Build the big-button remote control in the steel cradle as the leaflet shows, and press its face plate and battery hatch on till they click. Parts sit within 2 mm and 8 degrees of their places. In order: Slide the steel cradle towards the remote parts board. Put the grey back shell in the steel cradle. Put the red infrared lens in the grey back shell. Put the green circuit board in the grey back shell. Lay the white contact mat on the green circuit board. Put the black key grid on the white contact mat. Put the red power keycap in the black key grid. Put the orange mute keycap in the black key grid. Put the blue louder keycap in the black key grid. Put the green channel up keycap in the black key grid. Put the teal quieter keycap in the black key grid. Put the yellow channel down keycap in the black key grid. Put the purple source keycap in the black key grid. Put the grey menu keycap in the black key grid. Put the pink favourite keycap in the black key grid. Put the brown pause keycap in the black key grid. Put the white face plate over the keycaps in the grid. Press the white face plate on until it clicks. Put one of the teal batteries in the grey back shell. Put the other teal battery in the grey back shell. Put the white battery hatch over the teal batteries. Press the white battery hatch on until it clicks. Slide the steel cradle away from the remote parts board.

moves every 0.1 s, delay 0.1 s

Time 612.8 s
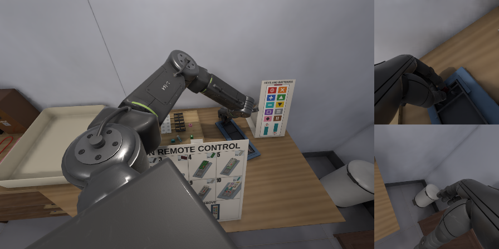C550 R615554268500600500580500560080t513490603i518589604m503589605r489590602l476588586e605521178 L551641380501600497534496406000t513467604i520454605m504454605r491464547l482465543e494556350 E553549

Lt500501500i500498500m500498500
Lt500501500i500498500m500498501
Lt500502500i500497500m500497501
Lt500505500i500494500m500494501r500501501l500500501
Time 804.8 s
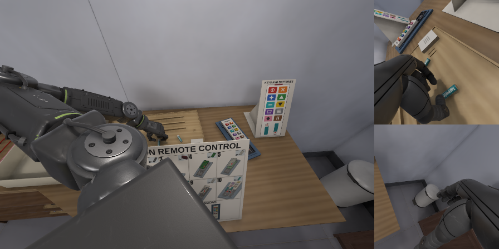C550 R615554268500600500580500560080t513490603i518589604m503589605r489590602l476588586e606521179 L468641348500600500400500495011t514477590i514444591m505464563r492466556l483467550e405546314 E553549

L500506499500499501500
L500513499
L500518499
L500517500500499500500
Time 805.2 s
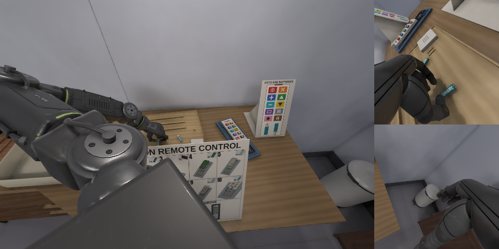C550 R615554268500600500580500560080t513490603i518589604m503589605r489590602l476588586e606521179 L468643348500600500400500494011t514477590i514444591m505464563r492466556l483467550e406547315 E553549

L500512500
hold
hold
hold
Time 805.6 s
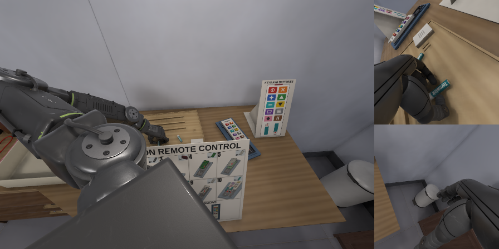C550 R615554268500600500580500560080t513490603i518589604m503589605r489590602l476588586e606521179 L468647348500600500400500494011t514477590i514444591m505464563r492466556l483467550e407549316 E553549

hold
Lt500495500i500504500
hold
Li500504500
Li500504500
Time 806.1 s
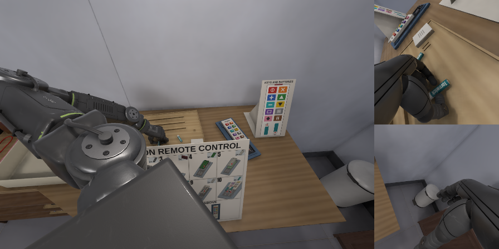C550 R615554268500600500580500560080t513490603i518589604m503589605r489590602l476588586e606521179 L468647349500600500400500494006t514474590i515446591m505464563r492466556l483467550e407549316 E553549

Li500504500
Lt500499500i500504500
Lt500498500i500504500
Lt500497500i500504500
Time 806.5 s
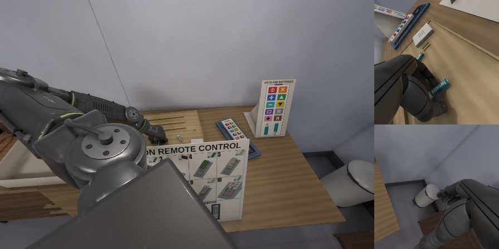C550 R615554268500600500580500560080t513490603i518589604m503589605r489590602l476588586e606521179 L468647349500600500400500494003t514472590i515450591m505464562r492466556l483467550e407549316 E553549

L499500499t500500499i500501499
Lt501498498i501503498m500500498r500500498l500500498
Lt501497498m500500497
Lt501496499i501504499r500500497
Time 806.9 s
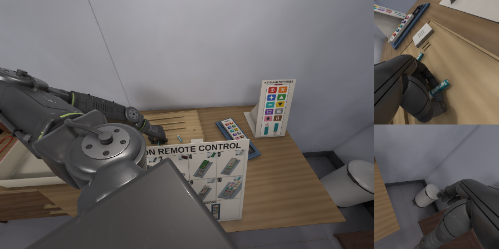C550 R615554268500600500580500560080t513490603i518589604m503589605r489590602l476588586e606521179 L468647349500600500400500494002t514472590i515451591m505464562r492466555l483467550e407549316 E553549

Li500503499m500500497l501500498
Lm500500497r500500498
Li500504499r500500498l500500498
Lm500500497r500500498l500500498
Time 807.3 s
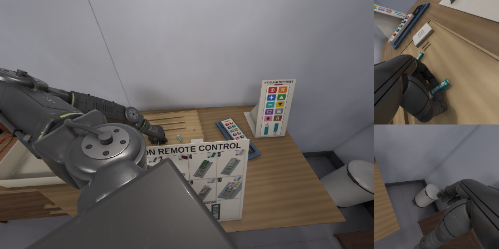C550 R615554268500600500580500560080t513490603i518589604m503589605r489590602l476588586e606521179 L468647349500600500400500494001t515471590i515452591m505464558r492466553l483467548e407549316 E553549

Lt501496498r500500498l500500498
L500501499
Lm500499498r500499498l500499499
hold
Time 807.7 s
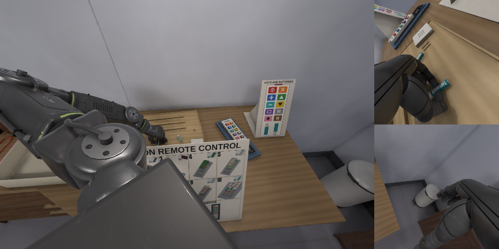C550 R615554268500600500580500560080t513490603i518589604m503589605r489590602l476588586e606521179 L468647349500600500400500494000t515471590i515452591m505464555r492466550l482467545e407549316 E553549

hold
L500497499
L500492499t500496499r500499499l500499499
L500484499
L503478501
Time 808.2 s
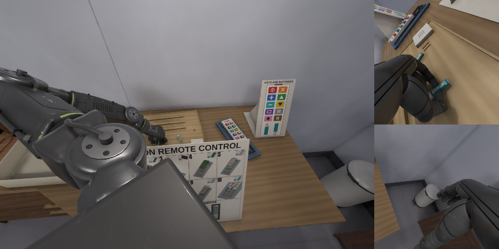C550 R615554268500600500580500560080t513490603i518589604m503589605r489590602l476588586e606521179 L468646348500600500400500494001t515471590i515452592m505463554r492465549l482466544e406548316 E553549

L514473506
L528471513500501500500
L544475521
L555481526
